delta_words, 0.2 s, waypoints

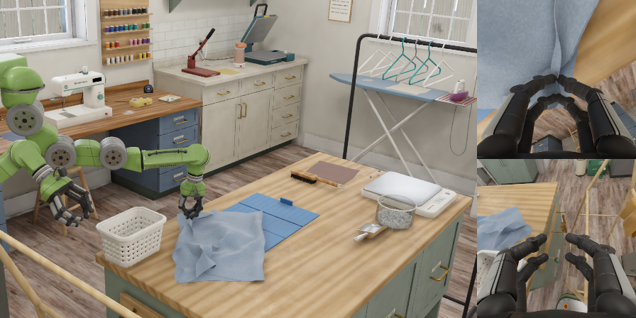R -422 762 1451, 72 64 -28, -47 14 -87, 28, tips 19 -22 146, 18 22 147, -18 22 147, -18 -22 147. L -145 977 1918, -12 99 8, -97 -10 -22, 0, tips 18 7 147, 18 -8 147, -18 -5 146, -18 4 148. Camera 1924, 2 36 93, 100 -5 0

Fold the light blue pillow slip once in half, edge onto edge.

R right 0 open 1t500500500i500500500m500500500r500500500 L left 4 down 1 away 5 tipaway 0t500467477i500546463m500543464r500454460
